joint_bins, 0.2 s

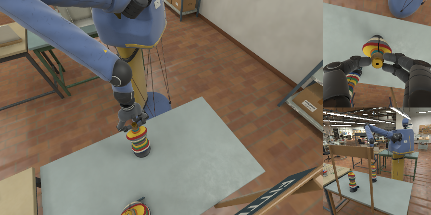R joints 44 126 -76 126 -56 6 46, 224 -757 344, 0 0 -100, 65 76 0, 26, tips 0 -25 158, 15 24 160, -15 24 160. Torso joints 895. Base. Camera 477 -1096 1076, -16 55 -82, 96 27 -1

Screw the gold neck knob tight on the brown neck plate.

120 129 131 128 133 129 55 45 128 128 128 128 128 128 128 128 128 128 128 128 128
